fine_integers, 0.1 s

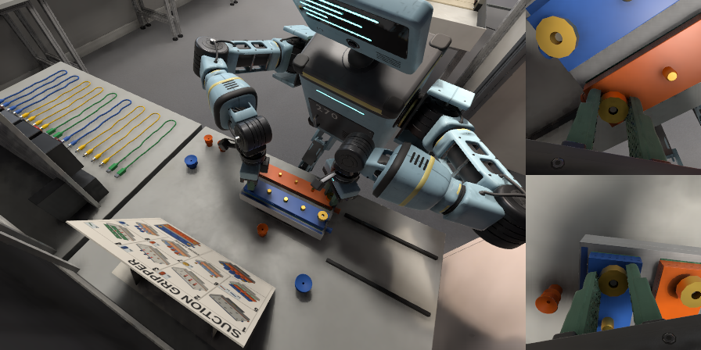R 505 -61 109, 0 -1 -100, -85 -53 0, 27. L 385 148 107, -2 0 -100, -55 -84 1, 26. Base. Camera 807 221 729, -45 -36 -82, -66 75 3
50511,-6067,10902,27384,-15219,144,2657,38537,14847,10736,30024,-8960,-226,2599,0,0,0

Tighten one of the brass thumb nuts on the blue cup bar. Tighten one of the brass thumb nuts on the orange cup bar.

50515,-6066,10902,25072,-18766,125,1603,38563,14939,10736,28503,-13060,-242,1664,3,-8,-1
